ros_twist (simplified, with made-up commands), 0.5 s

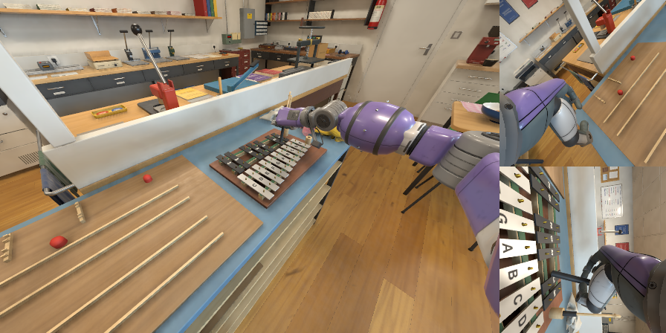R 670 -428 120, 67 -38 -63, 62 76 20, 1, tips 17 35 106, 20 56 108, 6 45 63, -10 43 56. L 400 436 263, 0 0 -100, -100 1 0, 16, tips 17 -25 107, 18 -69 108, 6 -44 74, -10 -41 66. Base. Head -26 40. Camera 174 -37 427, 69 -34 -64, -44 -90 0

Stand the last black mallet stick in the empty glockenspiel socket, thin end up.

right_twist: {linear: {x: -0.024, y: -0.170, z: 0.018}, angular: {x: -0.47, y: -0.26, z: 0.30}}
right_gripper: {position: 0.001}
right_thumb: {thumb_x: 0.000, thumb_y: 0.000, thumb_z: 0.000}
right_index: {index_x: 0.000, index_y: 0.000, index_z: 0.000}
right_middle: {middle_x: 0.000, middle_y: 0.000, middle_z: 0.000}
right_ring: {ring_x: 0.000, ring_y: 0.000, ring_z: 0.000}
left_twist: {linear: {x: 0.000, y: 0.000, z: 0.000}, angular: {x: 0.00, y: 0.00, z: 0.00}}
left_gripper: {position: 0.016}
left_thumb: {thumb_x: 0.000, thumb_y: 0.000, thumb_z: 0.000}
left_index: {index_x: 0.000, index_y: 0.000, index_z: 0.000}
left_middle: {middle_x: 0.000, middle_y: 0.000, middle_z: 0.000}
left_ring: {ring_x: 0.000, ring_y: 0.000, ring_z: 0.000}
cmd_vel: {linear: {x: 0.000, y: 0.000}, angular: {z: 0.000}}
head: {pan: 0.00, tilt: 0.00}
